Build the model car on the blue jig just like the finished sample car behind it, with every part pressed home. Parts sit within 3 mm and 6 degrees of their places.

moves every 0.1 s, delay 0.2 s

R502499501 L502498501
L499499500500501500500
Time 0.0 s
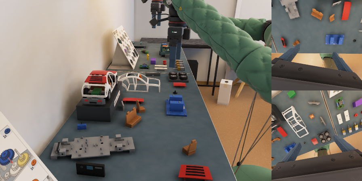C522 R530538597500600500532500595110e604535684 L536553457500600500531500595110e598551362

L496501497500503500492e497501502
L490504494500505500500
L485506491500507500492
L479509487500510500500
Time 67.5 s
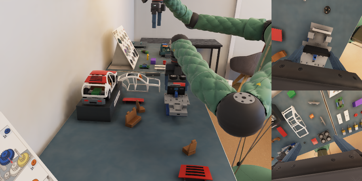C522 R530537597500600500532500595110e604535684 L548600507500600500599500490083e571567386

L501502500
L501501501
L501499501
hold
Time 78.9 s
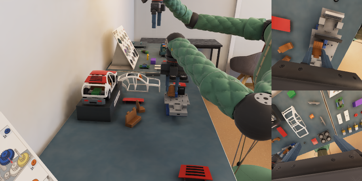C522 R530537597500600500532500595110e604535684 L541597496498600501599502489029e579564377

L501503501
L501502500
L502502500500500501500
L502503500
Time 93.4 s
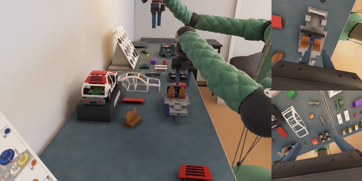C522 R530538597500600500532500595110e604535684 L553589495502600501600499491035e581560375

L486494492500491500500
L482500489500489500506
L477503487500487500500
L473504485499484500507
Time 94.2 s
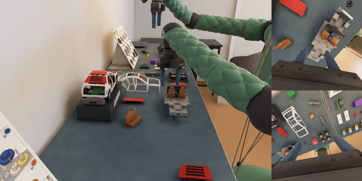C522 R530538597500600500532500595110e604535684 L536586485501600501597498525063e584557372

L470505483499482501500
L470505483500483501507
L470505484500483501500
L469505484499482501507
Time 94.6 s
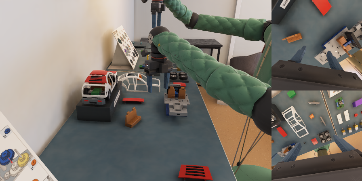C522 R530537597500600500532500595110e604535684 L522589477501600501586499550077e586557371

L470505484499482501500
L471504483500483501506e493502506
L472504484500484501500
L474504486500485501500
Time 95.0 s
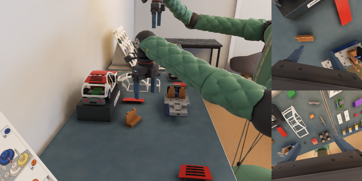C522 R530538597500600500532500595110e604535684 L508592470500600500570500571090e585558371

L482508490499488500500
L487511492499492500503
L492514495500495501500
L496516498500497501500
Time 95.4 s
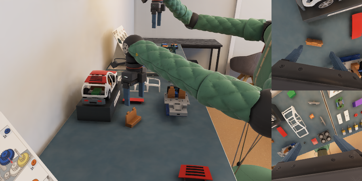C522 R530537597500600500532500595110e604536684 L498596464501600500554500584093e584559372

L499518499
L500521500500499500500
L500522500
L501520501
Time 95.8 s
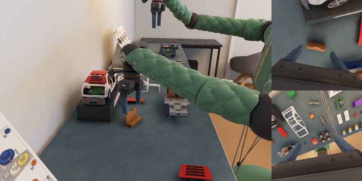C522 R530537597500600500532500595110e604536684 L496604463500600500551500586093e584561372

L502516501
L501510501
L501504500
hold
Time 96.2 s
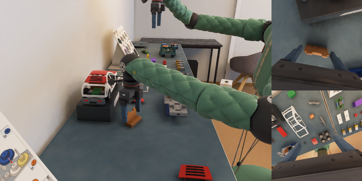C522 R530538597500600500532500595110e604536684 L496612463500600500551500586093e585563372

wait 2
L501498501500500501460
L501498501500500501460
L502498501500500500460
L502498500500500500460
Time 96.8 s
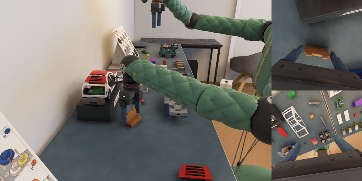C522 R530537597500600500532500595110e604536684 L495613463500600500551500586093e585563372

L501499500500500500490
L501499500500500500490
L501499501500500500490
hold
hold
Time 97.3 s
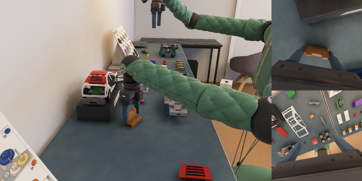C522 R530537597500600500532500595110e604536684 L496613463500600500551500586077e585563372

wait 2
L501494500
L501489500
L502481501
L502474501
L501466500e492493506
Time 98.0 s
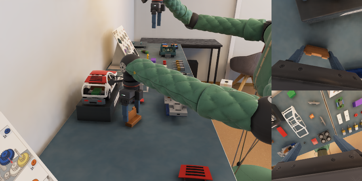C522 R530538597500600500532500595110e604536684 L495612462500600500551500586077e585563372

L501460500
L503458500499499500500
L505460501499497500500
L506466503500494500500
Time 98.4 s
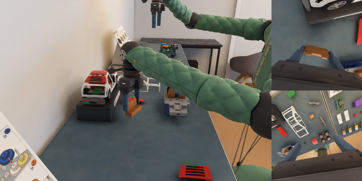C522 R530537597500600500532500595110e605535684 L496598462499600500551500586077e584559372

L509476505500491500500
L512486506500487500500
L515492507500484500500
L517496507500483499490
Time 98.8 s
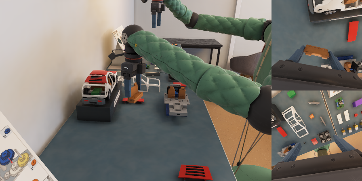C522 R530538597500600500532500595110e604535684 L498585463499600500543501590077e583557373

L517497507500483500460
L517497507500482500460
L517498507500483500460
L516498507500483500474
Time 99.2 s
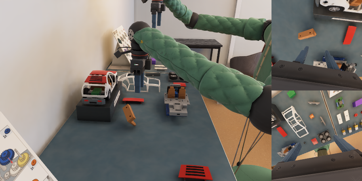C522 R530537597500600500532500595110e604535684 L504583466500600499519501598044e584556372

L516498508500482500500
L517498508500482500500e498499501
L517497508500483500500
L517497507501482500500
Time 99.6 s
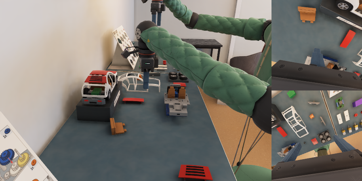C522 R530537597500600500532500595110e604535684 L511583469500600499492501600000e585556371

L517498507501482500500
L517498506500482500500
L517498507500482499500
L517498507500483499500
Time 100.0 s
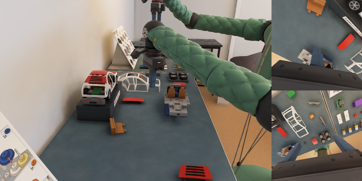C522 R530537597500600500532500595110e604535684 L517583472500600500467500594000e587555370

L517497508500483500500
L516497507500482500500
L516498507500483500500
L517498507500483500500
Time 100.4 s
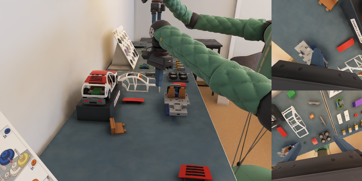C522 R530538597500600500532500595110e604535684 L524582475500600500443500582000e587555369

L517498508500482500500
L517498507500482500500
L517498508500483500500
L517498508500482500500
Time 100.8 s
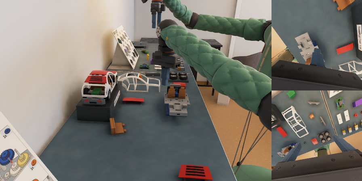C522 R530537597500600500532500595110e604535684 L531582478500600500423500564000e588555369

L517498507500482500500
L516498507500483500500
L516498507500483500500
L515498507500484500500
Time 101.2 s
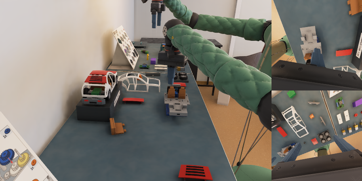C522 R530537597500600500532500595110e604535684 L538582481500600500409500541000e588555369

L514498506500486500500
L511500505500489500500e497500502
L508503503500492500500
L506508502500495500500
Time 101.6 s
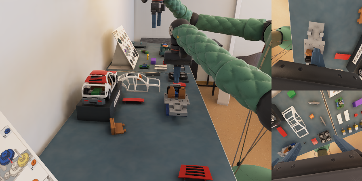C522 R530537597500600500532500595110e604535684 L544582483500600500402500518000e588555369

L504512502
L502515501
L502517500
L502519500
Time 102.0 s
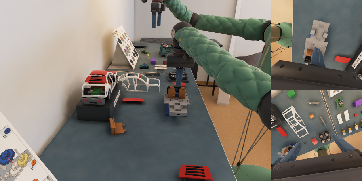C522 R530538597500600500532500595110e604535684 L546586484500600500401500510000e588555368

L501517501
L501514501
L501509501
L501505500
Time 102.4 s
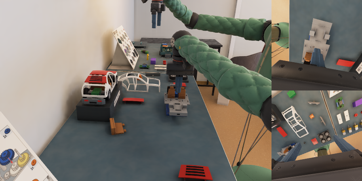C522 R530537597500600500532500595110e604535684 L546594484501600500401501510000e590557368

hold
hold
hold
L501494501
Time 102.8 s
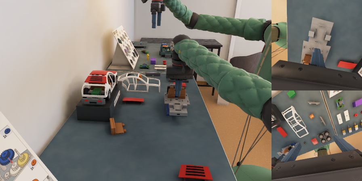C522 R530537597500600500532500595110e604535684 L546597484500600500401500510000e590557367

L501488501
L501481501
L501477500500500500514
L499477499499501501506
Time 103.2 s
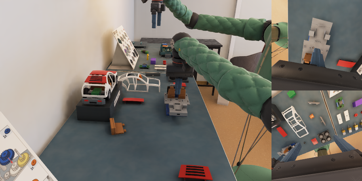C522 R530537597500600500532500595110e604535684 L546594484500600500401500510000e590557368

L496480497498503502500
L491489495497506503500
L487496492496508504512
L484501489494511505500
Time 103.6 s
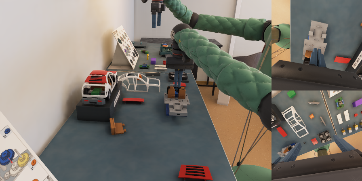C522 R530537597500600500532500595110e604535684 L544586483498600498401499513002e588555368

L481503487493513506520
L480504486493513506500
L478504485493514507508
L477504485492515508500
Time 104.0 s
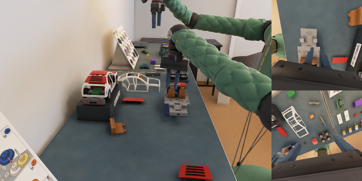C522 R530538597500600500532500595110e604535684 L536587478490599490405494530022e588555369

L477503486492515508509
L477503486492515507500
L477503485492514507508
L477503485493514508500
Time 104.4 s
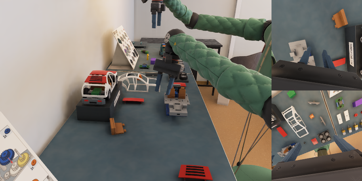C522 R530537597500600500532500595110e604535684 L526590471477596483415489552039e590555367

L477503486493515508508
L478503486492515508500e505496496
L478503486492515507508
L477503486492515507500
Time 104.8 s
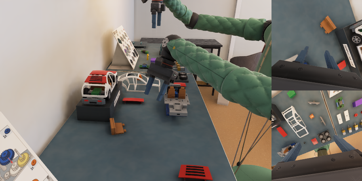C522 R530537597500600500532500595110e604535684 L515592465463591479430487570055e593554365

L477504487493515507508
L477504487493515508500
L478502487493514508508
L478502487493514508500
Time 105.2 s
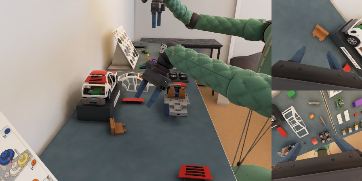C522 R530537597500600500532500595110e604536684 L505594458449584479449490585071e597552362

L478503488493514507506
L480503489493514507500
L482503491494512506500
L484505493496508504500
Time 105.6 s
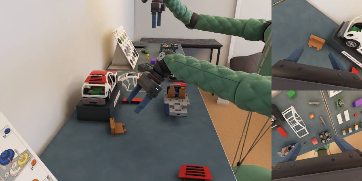C522 R530537597500600500532500595110e604536684 L495596453437576483469496595085e602551359

L486508495497506503503
L487511497
L487513498499501501500
L487515499
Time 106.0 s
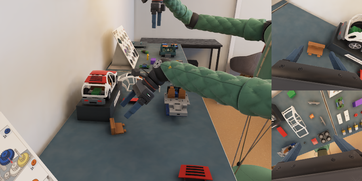C522 R530537597500600500532500595110e604536684 L487600450431571486480500598088e604551358

L488515499
L491512499
L494507499
L498503500
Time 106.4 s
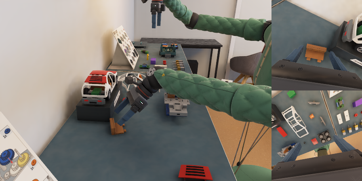C522 R530538597500600500532500595110e604536684 L481607449431571486481501598088e601554360

hold
hold
hold
L500502500500501501500
L498506500
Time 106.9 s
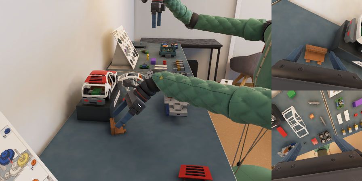C522 R530537597500600500532500595110e604536684 L480609449431571486481501598088e600555361

L498509499
L498509500
L498509500
L498507500
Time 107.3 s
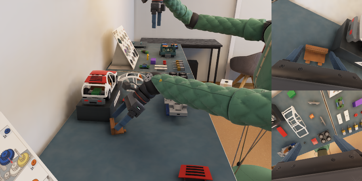C522 R530537597500600500532500595110e604536684 L479612448430570487482500598088e600555361

hold
hold
hold
hold
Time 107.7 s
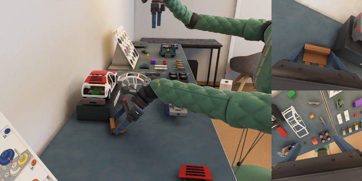C522 R530538597500600500532500595110e604536684 L478615448430570487482500598088e599557361

L501499501500500500494
hold
L501498500
hold
hold
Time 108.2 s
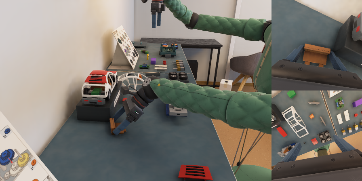C522 R530537597500600500532500595110e604536684 L478616448430570487482500598088e599557361

hold
hold
L501498501500500501494
hold
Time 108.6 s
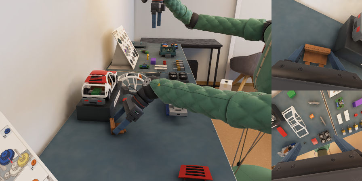C522 R530537597500600500532500595110e604536684 L478615448430570487482500598082e599557361

L501498501500500500494
hold
hold
L502498500
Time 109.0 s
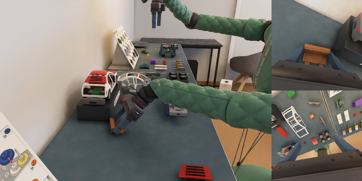C522 R530537597500600500532500595110e604536684 L478615448430570487482500598079e599557361

hold
hold
L502494500
L503490500
L505484501
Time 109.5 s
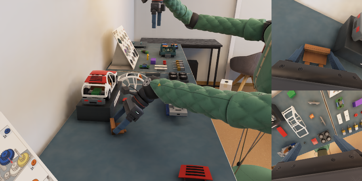C522 R530537597500600500532500595110e604536684 L478615448430570487482500598079e600557361

L505481501
L505483500
L504487500
L503491499497503500500
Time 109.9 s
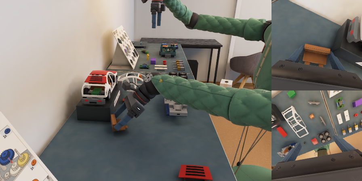C522 R530537597500600500532500595110e604536684 L479610448430570487482500598079e601555361

L503494498494506499500
L503495498492507499500
L503495499492508499500
L503495499492508498500
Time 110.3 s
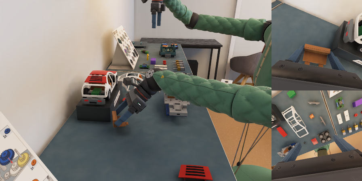C522 R530537597500600500532500595110e604536684 L480607447430570487486504599079e602554360

L503494499492508498500
L503494499492508499500
L503494499492508499500
L503494498492508499500
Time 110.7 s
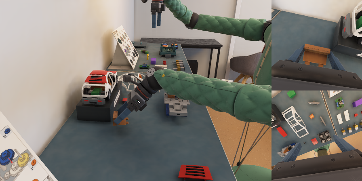C522 R530537597500600500532500595110e604536684 L481605447430570487498517599079e603553359

L504494498491508499500
L504494498491508498500
L503494498491509498500
L503494497491510498500
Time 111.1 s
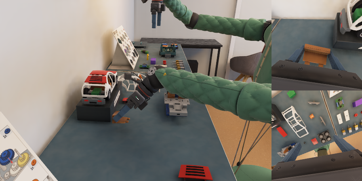C522 R530537597500600500532500595110e604536684 L482604446430570487511529595079e604552358

L504495498491509499500
L504495498490510499500
L504495498489510498500
L504495498489510498500
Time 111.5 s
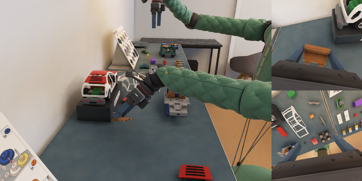C522 R530537597500600500532500595110e604536684 L483602445430570487524541588079e606550358

L504495498489510498500
L504495497490511498500
L505495497489511498500
L505495497489511498500
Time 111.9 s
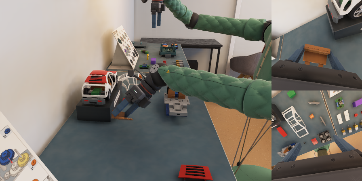C522 R530537597500600500532500595110e604536684 L484601444430570486539553575079e607549357

L504496498488511498500
L504496498488512498500
L504497498488512498500
L504497497488512498500
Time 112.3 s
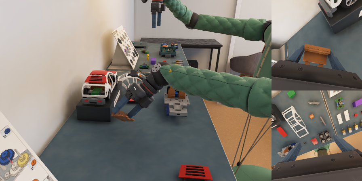C522 R530537597500600500532500595110e604536684 L486600442430570486552563558079e609548356

L505497497488512498500
L505497497488512498500
L504498497488512498500
L504499497487512498500
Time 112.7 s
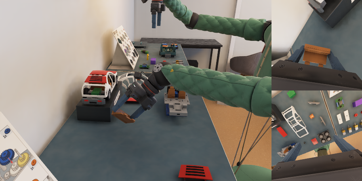C522 R530538597500600500532500595110e604536684 L487599441430570487563570535079e611547355

L504499497487513497500
L504499498488512497500
L504500498488512498500
L505501497488512498500
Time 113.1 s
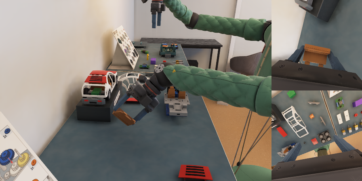C522 R530537597500600500532500595110e604536684 L488600439430570487570571509079e612546354

L505501497487513498500
L505501497487513498500
L505501497488512498500
L504501497488511498500
